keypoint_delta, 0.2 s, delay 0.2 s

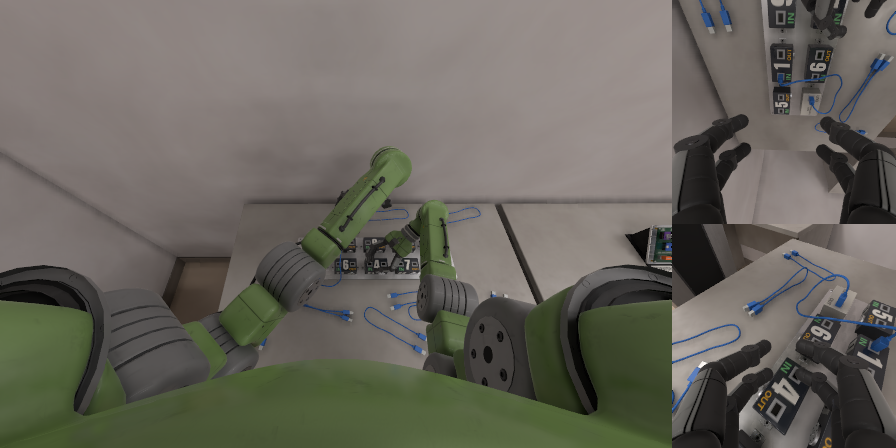R 136 753 265, -64 65 -41, -57 -5 82, 27, tips 19 -21 147, 18 21 146, -18 21 146, -18 -21 147. L 23 598 357, -38 93 2, -1 2 -100, 80, tips 18 48 147, 18 -48 147, -18 -48 147, -18 48 147. Base. Head 0 60. Camera 848, 0 87 49, 100 0 0

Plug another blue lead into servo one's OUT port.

R496499500499500503504501495t500500500i500500500m500500500r500500500 L496500499500500496500500505t500500500i500500500m500500500r500500500 B505479500 E499500
